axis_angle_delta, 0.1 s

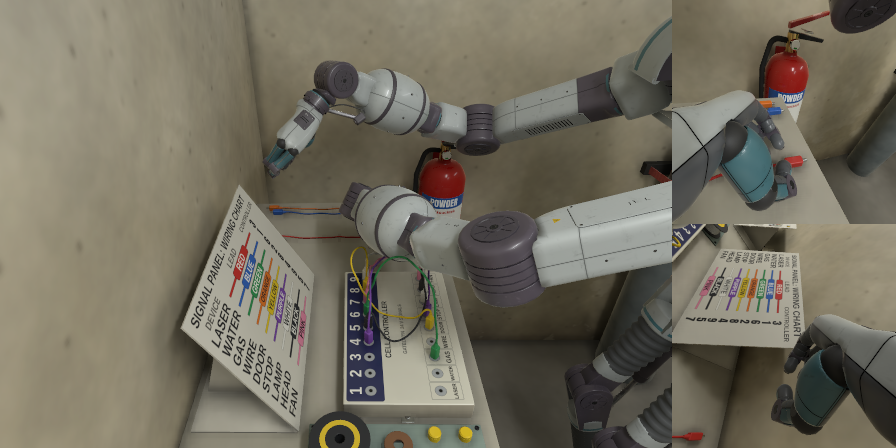R 894 -226 252, 55 -10 -83, 33 94 10, 9, tips 24 38 133, 26 79 135, 9 54 93. L 537 -296 24, -63 3 -78, 4 100 0, 8, tips 24 -38 133, 26 -79 135, 9 -54 93. Base. Camera 703 747 761, 5 -83 -56, -100 -4 -3

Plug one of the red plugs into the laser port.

right position: 0.0 0.0 0.0; thumb: 0.0 0.0 0.0; index: 0.0 0.0 0.0; middle: -0.1 0.0 0.0
left position: -1.1 0.0 -0.7; rotation: -0.90 -0.44 -0.04 0.1; gripper: 0.8; thumb: 0.0 0.0 0.0; index: 0.0 0.0 0.0; middle: 0.0 0.0 0.0
base: 0.0 0.0 0.0
